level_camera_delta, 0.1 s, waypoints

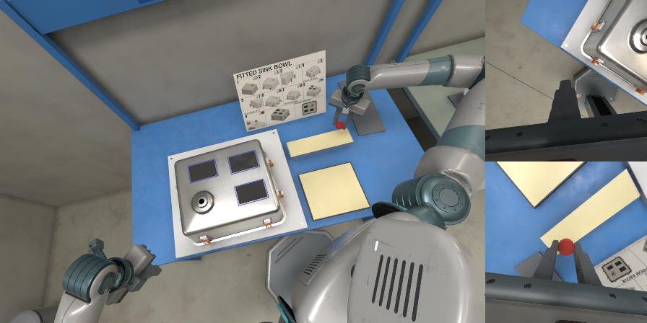R 301 877 528, 3 100 -3, -82 4 57, 32. L -356 709 -32, 0 100 0, 60 0 80, 0. Base. Camera 1018, -12 91 39, 99 13 0

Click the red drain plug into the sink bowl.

R448487477498480500490 L500500500500500499500 B500501500
